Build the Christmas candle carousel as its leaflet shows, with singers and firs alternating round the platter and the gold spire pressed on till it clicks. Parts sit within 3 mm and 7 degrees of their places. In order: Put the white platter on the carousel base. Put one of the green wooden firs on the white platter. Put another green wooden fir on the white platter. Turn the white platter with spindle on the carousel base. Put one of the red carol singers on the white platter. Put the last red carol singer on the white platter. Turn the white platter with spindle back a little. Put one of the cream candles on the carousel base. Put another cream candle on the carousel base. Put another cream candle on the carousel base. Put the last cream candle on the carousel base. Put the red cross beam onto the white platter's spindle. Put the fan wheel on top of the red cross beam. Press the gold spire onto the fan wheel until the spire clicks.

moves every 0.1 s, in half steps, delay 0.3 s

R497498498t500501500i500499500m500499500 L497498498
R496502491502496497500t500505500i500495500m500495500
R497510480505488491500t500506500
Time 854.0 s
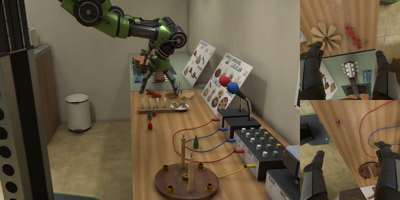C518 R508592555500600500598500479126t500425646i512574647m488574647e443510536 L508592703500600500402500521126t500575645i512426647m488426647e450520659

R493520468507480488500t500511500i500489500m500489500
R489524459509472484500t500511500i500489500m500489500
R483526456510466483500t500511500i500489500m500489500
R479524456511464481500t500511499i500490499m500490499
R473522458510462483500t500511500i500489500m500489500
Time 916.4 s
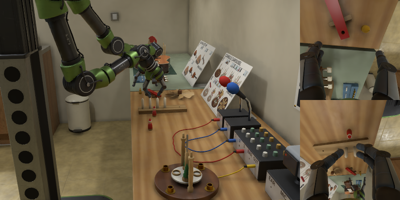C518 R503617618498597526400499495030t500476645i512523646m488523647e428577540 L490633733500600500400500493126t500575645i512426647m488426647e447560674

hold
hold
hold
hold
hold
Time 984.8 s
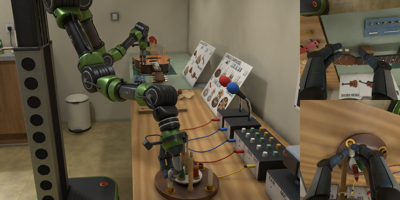C518 R513626448499600503461497592003t500490645i512510646m488509646e450570528 L488602769500600500511500599040t500529646i512472647m488472647e427587704

R497500501t500499500i500500501m500499500
Rt500498500i500502500m500502500
Rt500497500i500503500m500503500
Rt500497500i500504500m500504500
Ri500503500
Rt500498500m500503500
Rt500498500i500501500
R499486502m500502500
R499468502t500498501i500501501
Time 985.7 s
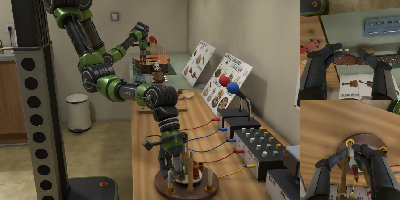C518 R513626448499600503461497592011t500486645i512514646m488514646e450570528 L488602769500600500511500599040t500529646i512472647m488472647e427587704

R499444502
R498418503
R498404515
R498402536502498501500
R499420564502496501500
R497444595500494500500
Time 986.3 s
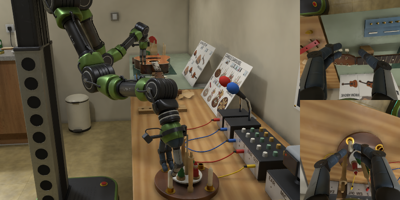C518 R513619448499600503462497592016t500483646i512516647m488515646e450570528 L488602769500600500511500599040t500529646i512472647m488472647e427587704

R495470619500492500500t500499500i500501500m500501501
R495486632500492500500
R494494637502490501500
R493498638502490501500
R494500641500490500500
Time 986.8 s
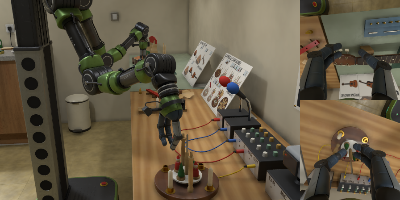C518 R513604462499600503459497591016t500483646i512516647m488516646e448575535 L488602769500600500511500599040t500529646i512472647m488472647e427587704

R493502643500490500500
R493502643500490500500
R492500640502492501500
R493500638502492501500i500501500m500501500
R493498638502492501500
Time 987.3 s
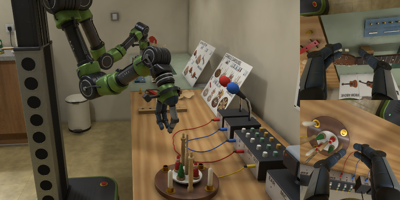C518 R512604490499600502453498588018t500482646i512517647m488517647e441584551 L488602769500600500511500599040t500529646i512472647m488472647e427587704

R493500638500490500500
R493500638500490500500
R493500638502490501500t500499500
R495500639502490501500
R495500639502490501500
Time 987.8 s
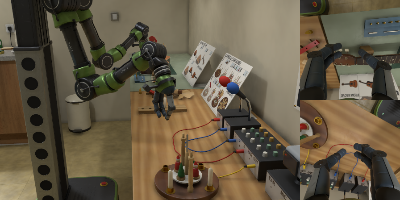C518 R511604519499600501447498585018t500482646i512517647m488517647e433589564 L488602770500600500511500599040t500529646i512472647m488472647e427587704

R496500638501492498500
R494500637501492498500
R494500637501490498500
R494500637502490501500
R493498638502490501500
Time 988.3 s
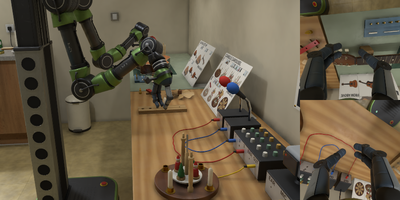C518 R511604548499600501441499581019t500481646i512517647m488517647e427591572 L488602770500600500511500599040t500529646i512472647m488472647e427587704

R493498638502492501500i500501500m500501500
R495498639500490500500
R496500638500490500500
R496498638502490501500
R494500637502492501500t500499500
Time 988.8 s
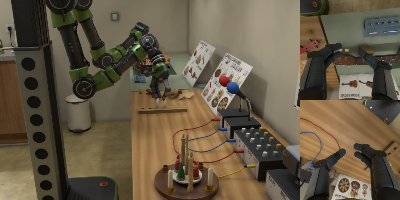C518 R510604577499600500436499577019t500481646i512518647m488518647e425591577 L488602770500600500511500599040t500529646i512472647m488472647e427587704

R493500638503492499500
R495500639501490498500
R495498639501490498500
R495506632500490500500
R494520621502492501500
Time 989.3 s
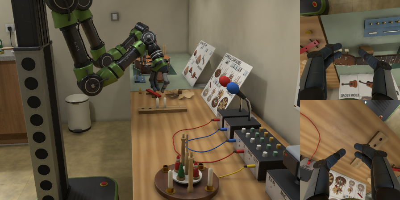C518 R509604605499600500432500573021t500481646i512518647m488518647e430590584 L488602770500600500511500599040t500529646i512472647m488472647e427587704

R495542596502494501500
R495562566
R497570537
R497562517503498499500
R497544505
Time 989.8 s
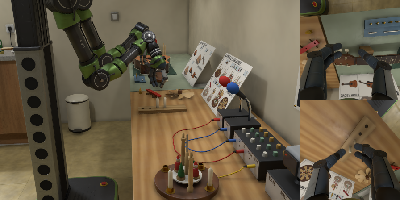C518 R509607632499600499427500568021t500480646i512518647m488518647e435587595 L488602770500600500511500599040t500529646i512472647m488472647e427587704

R497524501
hold
R498502499
hold
hold
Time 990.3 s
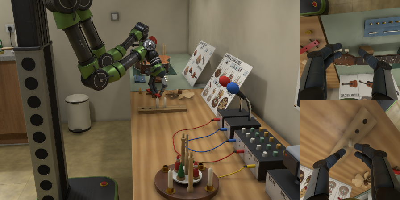C518 R509618637499600500426499568021t500480646i512518647m488518647e433587595 L488602770500600500511500599040t500529646i512472647m488472647e427587704

hold
hold
hold
hold
R498500495
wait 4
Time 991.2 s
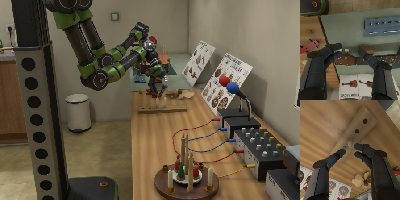C518 R509619637499600500426499568021t500480646i512518647m488518647e433587594 L488602770500600500511500599040t500529646i512472647m488472647e427587704

R495512497498500499500
R494526494
R493542496
R495548497t500502499i500498499m500498499
R497544498t500505498i500496498m500495498
R498534499t500501500i500499500m500499500
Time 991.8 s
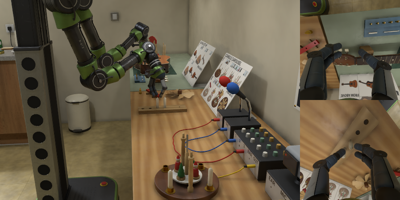C518 R508621637500600500426500568021t500480646i512518647m488518647e432587594 L488602770500600500511500599040t500529646i512472647m488472647e427587704

R498520499t500503499i500498499m500497499
Rt500505498i500496499m500496499
Rt500508497i500494498m500494498
Rt500501501i500499501m500498501
Rt500500502i500498501m500498501
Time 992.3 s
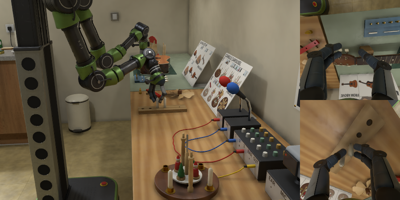C518 R508629637500600499426500568016t500483645i512516646m488516646e431588593 L488602770500600500511500599040t500529646i512472647m488472647e427587704

Rt500495502m500503501
Rt500496501i500496501
Rt500502500i500499500m500498500
Rt500507498i500498499m500494499
Rt500505500i500499500m500496500
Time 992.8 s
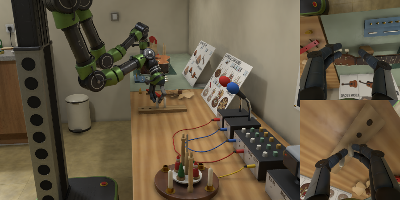C518 R508629637500600500426500567010t500485645i512512646m488513646e431588593 L488602770500600500511500599040t500529646i512472647m488472647e427587704

Rt500501500i500498500m500500499
Rt500502499i500496499m500498499
R499488497t500505497i500494498m500495498
R499468497t500504498i500496499m500496499
R499442493m500496499
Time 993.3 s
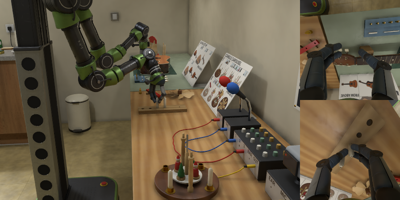C518 R508629637500600500426500568006t500488645i512510646m488512646e431588593 L488602770500600500511500599040t500529646i512472647m488472647e427587704

R501416487
R504410463500504500500
R511420435500510500500
R517444404500516500500
R522468379500520500500t500505498i500496498m500495498
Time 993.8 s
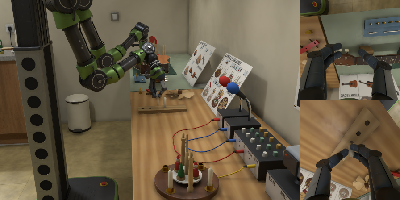C518 R508619635500600500426500568004t500489644i512508646m488511646e432588593 L488602770500600500511500599040t500529646i512472647m488472647e427587704

R525486365500522500500t500504499i500497499
R525494358500522500500
R526498356498522499500
R526498356498522499500t500505498
R527498357498522499500t500506498i500496498m500494498
